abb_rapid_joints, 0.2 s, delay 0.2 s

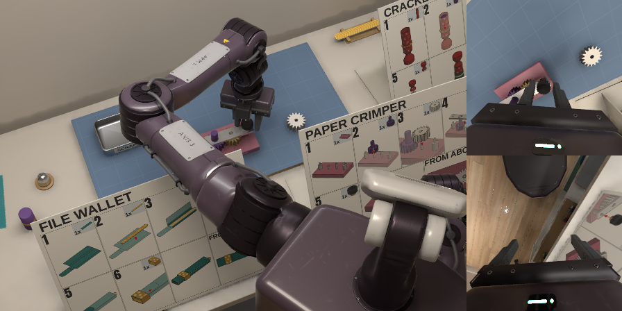R joints 7 -5 -42 106 3 -115 40, 373 42 912, 0 0 -100, 0 100 0, 110. L joints 48 77 -62 83 -76 -7 -65, 419 507 876, 0 0 -100, 39 -92 0, 36. Torso joints 781. Base. Camera -363 -91 2345, 40 33 -85, 61 -79 -2
T_ROB_R: MoveAbsJ [7.3,-5.0,-42.2,106.2,2.8,-115.0,39.9], vmax, fine, tool0;
T_ROB_R: g_MoveTo 110.0;
T_ROB_L: MoveAbsJ [48.1,77.1,-61.6,82.6,-76.0,-7.0,-64.9], vmax, fine, tool0;
T_ROB_L: g_MoveTo 35.7;
Set_torso [780.6];
Set_base [0.0,0.0,0.0];

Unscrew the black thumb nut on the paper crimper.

T_ROB_L: MoveAbsJ [50.2,77.1,-64.2,82.4,-75.7,-6.4,-115.8], vmax, fine, tool0;
Set_base [0.1,0.1,0.0];
